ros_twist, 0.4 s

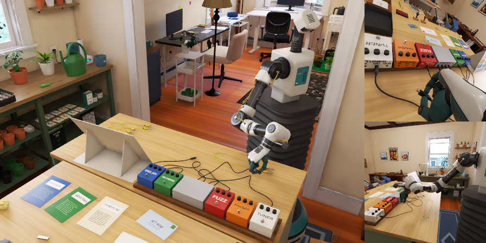R 391 -512 118, 11 4 -99, -10 -99 -5, 1, tips 18 34 106, 19 55 108, 7 45 62, -10 43 56, -22 41 51. Base. Camera 1318 -1344 1051, -80 37 -48, 42 91 0

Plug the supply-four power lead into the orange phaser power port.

twist: {linear: {x: -0.001, y: -0.001, z: 0.000}, angular: {x: 0.00, y: 0.00, z: 0.00}}
gripper: {position: 0.000}
thumb: {thumb_x: 0.000, thumb_y: 0.000, thumb_z: 0.000}
index: {index_x: 0.000, index_y: 0.000, index_z: 0.000}
middle: {middle_x: 0.000, middle_y: 0.000, middle_z: 0.000}
ring: {ring_x: 0.000, ring_y: 0.000, ring_z: 0.000}
little: {little_x: 0.000, little_y: 0.000, little_z: 0.000}
cmd_vel: {linear: {x: 0.136, y: 0.089}, angular: {z: 0.001}}
